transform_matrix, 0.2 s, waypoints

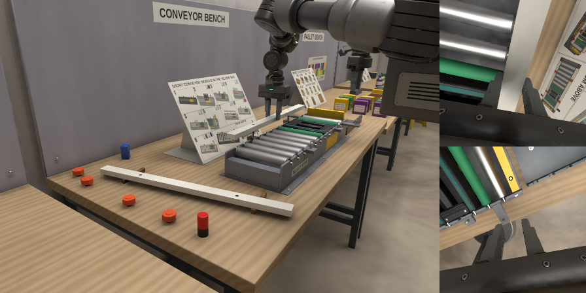R 411 -340 1046, 0 0 -100, 0 -100 0, 30. L 570 -11 946, -1 0 -100, 98 19 -1, 31. Base. Camera -114 916 1214, 69 -65 -33, -69 -73 1
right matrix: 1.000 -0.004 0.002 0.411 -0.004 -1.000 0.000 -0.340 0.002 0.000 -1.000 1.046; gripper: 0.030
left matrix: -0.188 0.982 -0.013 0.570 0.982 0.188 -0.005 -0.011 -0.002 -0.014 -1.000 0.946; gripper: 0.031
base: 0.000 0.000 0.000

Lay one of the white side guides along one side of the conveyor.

right matrix: 1.000 0.005 0.001 0.410 0.005 -1.000 -0.001 -0.340 0.001 0.001 -1.000 1.046
left matrix: -0.189 0.982 -0.001 0.570 0.982 0.189 0.009 -0.011 0.009 0.001 -1.000 0.935; gripper: 0.000
